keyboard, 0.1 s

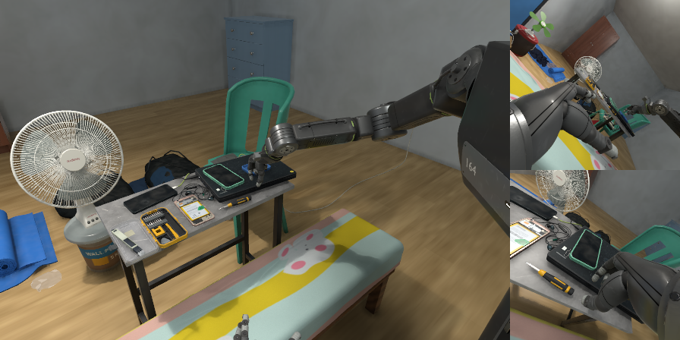R -2 529 848, -12 99 -7, -50 0 86, 18, tips 13 18 105, 13 60 105, 5 37 62, -8 34 55, -18 33 50. L 26 545 352, 33 -9 94, 94 -3 -34, 81, tips 13 11 103, 20 -89 104, 5 -89 105, -8 -34 56, -18 -32 50. Camera 602, 0 50 87, 100 0 0

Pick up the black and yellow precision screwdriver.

R> a8 f9 s5 x10 thumb 1 7 -2 index 1 -6 -2 middle 0 0 -1 ring 0 0 -1 little 0 0 -1
